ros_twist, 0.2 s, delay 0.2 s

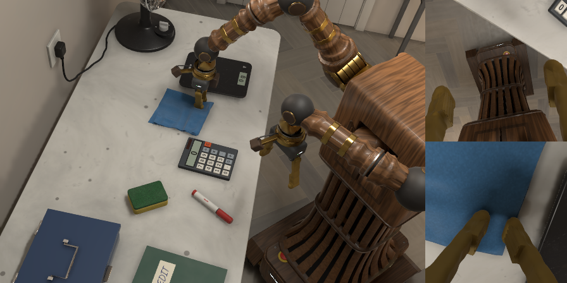R 375 -467 759, 0 0 -100, -79 -62 0, 17. L 425 -62 920, 0 0 -100, 0 -100 0, 100. Camera 1096 444 1965, -42 -48 -77, -82 56 10

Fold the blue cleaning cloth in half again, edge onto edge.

right_twist: {linear: {x: 0.001, y: -0.001, z: -0.006}, angular: {x: 0.00, y: 0.00, z: 0.00}}
right_gripper: {position: 0.009}
left_twist: {linear: {x: 0.000, y: 0.000, z: 0.000}, angular: {x: 0.00, y: 0.00, z: 0.00}}
left_gripper: {position: 0.100}
